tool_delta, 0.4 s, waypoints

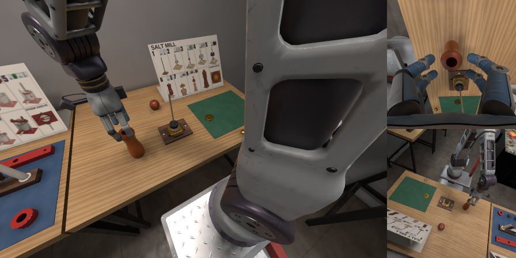R -235 320 284, 0 100 -1, -47 1 88, 61, tips 18 -39 146, 18 38 146, -18 39 146, -18 -39 146. Camera 483, 0 76 65, 100 0 0

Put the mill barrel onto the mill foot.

R499500530500500500499t500500500i500500500
